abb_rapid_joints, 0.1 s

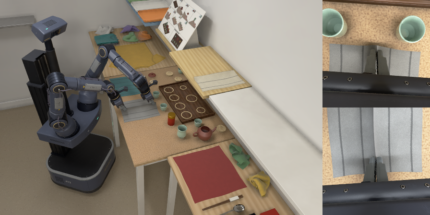R joints -36 22 4 108 -28 41 20, 419 32 832, 34 24 -91, 59 -81 0, 2. L joints -26 36 -9 81 -40 60 71, 586 150 832, 34 25 -91, 59 -81 0, 2. Torso joints 299. Base. Camera 989 -1188 1993, -19 73 -65, 96 28 3
T_ROB_R: MoveAbsJ [-35.8,21.8,4.4,108.2,-28.2,40.8,20.3], vmax, fine, tool0;
T_ROB_R: g_MoveTo 2.1;
T_ROB_L: MoveAbsJ [-25.9,35.8,-8.9,80.6,-39.8,60.3,70.8], vmax, fine, tool0;
T_ROB_L: g_MoveTo 2.2;
Set_torso [298.7];
Set_base [0.0,0.0,0.0];

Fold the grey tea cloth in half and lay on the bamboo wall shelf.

T_ROB_R: MoveAbsJ [-35.9,21.8,4.4,108.4,-28.2,40.6,20.5], vmax, fine, tool0;
T_ROB_R: g_MoveTo 0.0;
T_ROB_L: MoveAbsJ [-25.9,35.8,-8.9,80.9,-39.9,60.0,71.1], vmax, fine, tool0;
T_ROB_L: g_MoveTo 0.0;
Set_torso [323.2];
Set_base [-0.3,0.1,0.0];
